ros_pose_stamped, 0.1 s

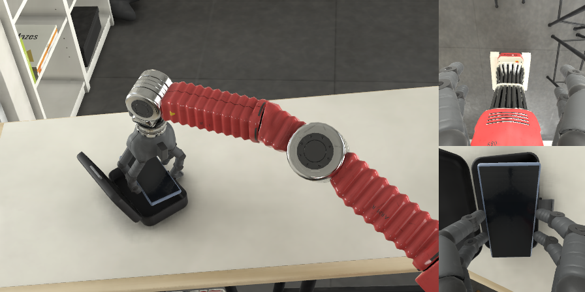R 685 -562 76, 15 -8 -99, -77 -64 -7, 67, tips 18 -43 147, 18 40 147, -18 40 147, -18 -44 147. L 472 -10 192, 0 0 -100, 0 -100 0, 126, tips 18 74 147, 18 -74 147, -18 -74 147, -18 74 147. Camera 328 438 1179, 14 -69 -71, -99 -12 -8
right_pose: {position: {x: 0.6851, y: -0.5616, z: 0.0761}, orientation: {x: 0.901, y: -0.425, z: 0.085, w: 0.004}}
right_gripper: {position: 0.0671}
right_thumb: {thumb_x: 0.0185, thumb_y: -0.0431, thumb_z: 0.1468}
right_index: {index_x: 0.0184, index_y: 0.0401, index_z: 0.1467}
right_middle: {middle_x: -0.0184, middle_y: 0.0398, middle_z: 0.1466}
right_ring: {ring_x: -0.0184, ring_y: -0.0437, ring_z: 0.1467}
left_pose: {position: {x: 0.4720, y: -0.0103, z: 0.1917}, orientation: {x: -1.000, y: 0.000, z: 0.001, w: 0.000}}
left_gripper: {position: 0.1261}
left_thumb: {thumb_x: 0.0184, thumb_y: 0.0740, thumb_z: 0.1466}
left_index: {index_x: 0.0184, index_y: -0.0741, index_z: 0.1465}
left_middle: {middle_x: -0.0184, middle_y: -0.0741, middle_z: 0.1465}
left_ring: {ring_x: -0.0184, ring_y: 0.0741, ring_z: 0.1465}

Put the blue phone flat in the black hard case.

right_pose: {position: {x: 0.6930, y: -0.5623, z: 0.0763}, orientation: {x: 0.910, y: -0.406, z: 0.089, w: 0.001}}
right_gripper: {position: 0.0524}
right_thumb: {thumb_x: 0.0184, thumb_y: -0.0334, thumb_z: 0.1459}
right_index: {index_x: 0.0184, index_y: 0.0265, index_z: 0.1452}
right_middle: {middle_x: -0.0184, middle_y: 0.0274, middle_z: 0.1453}
right_ring: {ring_x: -0.0184, ring_y: -0.0341, ring_z: 0.1463}
left_pose: {position: {x: 0.4714, y: -0.0103, z: 0.1920}, orientation: {x: -1.000, y: 0.000, z: 0.001, w: 0.001}}
